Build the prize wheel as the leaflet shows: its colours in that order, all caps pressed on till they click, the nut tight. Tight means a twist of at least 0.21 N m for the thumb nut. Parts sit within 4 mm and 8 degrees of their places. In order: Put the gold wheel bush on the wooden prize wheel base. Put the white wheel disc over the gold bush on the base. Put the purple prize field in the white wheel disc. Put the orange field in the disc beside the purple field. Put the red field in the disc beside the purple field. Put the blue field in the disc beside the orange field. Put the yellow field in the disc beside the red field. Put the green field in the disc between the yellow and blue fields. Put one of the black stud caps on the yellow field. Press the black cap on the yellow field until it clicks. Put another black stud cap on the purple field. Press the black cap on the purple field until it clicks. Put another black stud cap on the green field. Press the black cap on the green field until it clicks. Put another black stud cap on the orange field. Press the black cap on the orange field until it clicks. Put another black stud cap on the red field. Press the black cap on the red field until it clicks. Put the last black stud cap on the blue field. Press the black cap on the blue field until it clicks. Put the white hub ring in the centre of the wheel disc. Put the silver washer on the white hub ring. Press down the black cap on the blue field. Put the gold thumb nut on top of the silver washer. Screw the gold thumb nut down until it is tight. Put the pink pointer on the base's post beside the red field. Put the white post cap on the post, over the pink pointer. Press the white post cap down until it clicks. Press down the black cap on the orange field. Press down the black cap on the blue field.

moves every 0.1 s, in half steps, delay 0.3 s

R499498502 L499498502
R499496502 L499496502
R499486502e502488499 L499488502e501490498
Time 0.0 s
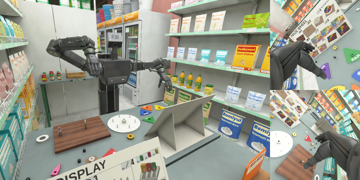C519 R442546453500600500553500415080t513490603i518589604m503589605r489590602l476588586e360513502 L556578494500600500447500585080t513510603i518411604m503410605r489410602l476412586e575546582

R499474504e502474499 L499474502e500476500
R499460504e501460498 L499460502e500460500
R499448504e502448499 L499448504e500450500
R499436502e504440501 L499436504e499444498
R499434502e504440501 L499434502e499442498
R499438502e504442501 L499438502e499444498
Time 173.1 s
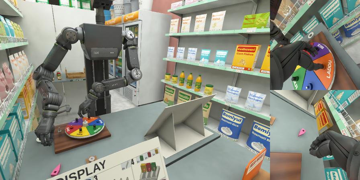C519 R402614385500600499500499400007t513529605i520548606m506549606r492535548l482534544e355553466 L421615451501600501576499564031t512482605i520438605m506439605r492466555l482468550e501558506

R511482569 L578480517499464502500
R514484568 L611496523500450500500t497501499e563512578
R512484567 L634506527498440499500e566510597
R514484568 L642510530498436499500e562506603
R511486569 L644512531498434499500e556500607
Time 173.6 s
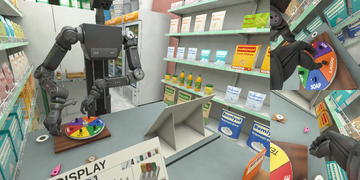C519 R404610398500600499500499400007t513529605i520548606m506549606r492535548l482534544e351553475 L427609452500600500570500571030t514482605i520438605m506439605r492466555l482468550e506559510

R511488569 L647514530500434500500
R511494569 L647514530501434498500
R512500567t500507498i499497499 L647514530501434498500
R513506565t500506498i500498499m499497499e497498540 L647512530499434497500
R510508562r500500501l500500501 L647512530499432497500
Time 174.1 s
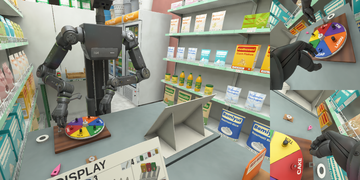C519 R407607412500600499500499400007t513529605i520548606m506549606r492535548l482534544e349553484 L455610457499600500534500594032t512483604i520438605m506439605r492466555l482468550e519560530

R508508546 L647512530499432497500e527478569
R504504525 L647514530499432497500e526476559
L647514530499434497500
L647514530498434499500
L645512529500434500500
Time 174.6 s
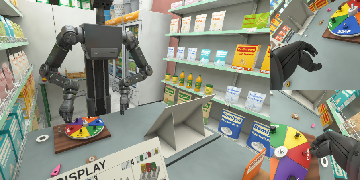C519 R409608424500600499500499400007t513529604i521548605m505549606r492535549l482534545e348552492 L484613463499600500488500599032t512483604i520438605m506439605r492466555l482468550e526557547

L647512530500432500500
L647512530501432498500
L647514530501432498500e514486513
L645512529499434497500e513488505
L647512530499434497500e513490498
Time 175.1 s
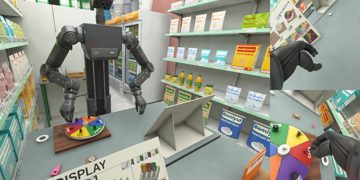C519 R409608425500600500500500400007t513529604i521548605m505549606r492535549l482534545e348552493 L513615468499600500445500584032t512483604i520438605m506439605r492466555l482468550e530552556

L645512529501434498500e509496492
L645512529501432498500e509500484
L645512529501432498500e507502476
L645512529501432498500e507502467
L644512531500432500500
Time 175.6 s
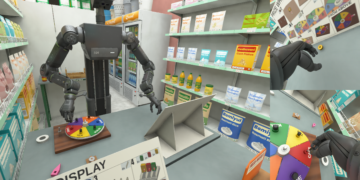C519 R409608425500600500500500400007t513529604i521548605m505549606r492535549l482534545e348552493 L543618474499600500414500551032t512483604i520438605m506439605r492466555l482468550e533550558

Rt499505498i499497499m500496498r500500501 L645510529500432500500
L645510529499432497500
L641512529501434498500
L626510527501442498500
L603508523500452500500
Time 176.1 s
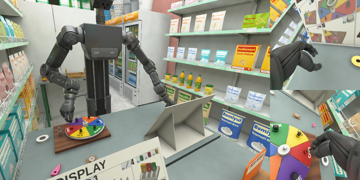C519 R409608425500600500500500400007t513529604i521548605m505549606r492535549l482534545e348552493 L570621479499600500401499511032t512483604i520438605m506439605r492466555l482468550e534550551

L565504515500468500500
hold
L511500504501492498500
hold
L499498502
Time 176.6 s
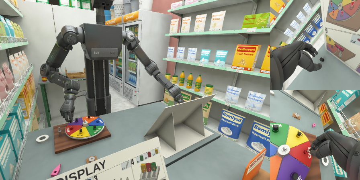C519 R409608425500600500500500400007t512529604i520548605m505549605r492535550l482534545e348552493 L597623484499600500405499469032t512483604i520438605m506439605r492466555l482468550e536549536

hold
hold
hold
R497502501
hold
hold
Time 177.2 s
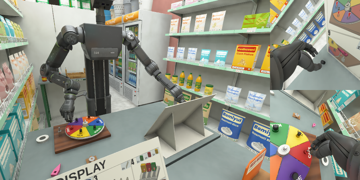C519 R409608425500600500500500400007t512529604i520548605m505549605r492535550l482534545e348552493 L598623485500600500406500466032t512483604i520438605m506439605r492466555l482468550e536549534

R497500501
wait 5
R499512497
R500524496
R502530497
R501526498
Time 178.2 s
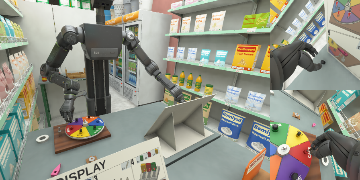C519 R409609425500600500500500400007t512529604i520548605m505549605r492535550l482534545e348552493 L598623485500600500406500466032t512483604i520438605m506439605r492466555l482468550e536549534

R500522500
R499520502
hold
hold
R497502501
